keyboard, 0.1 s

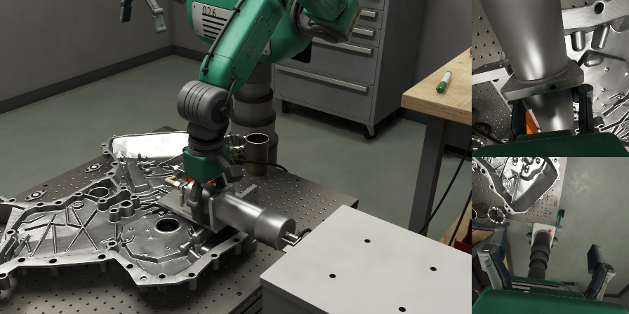R -220 364 1315, 0 100 0, -72 0 70, 116. L -51 598 887, 1 100 -1, -64 0 -77, 45. Camera 669, 0 48 88, 100 0 0

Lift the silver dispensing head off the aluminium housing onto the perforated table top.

R> s1 L> r8 x11
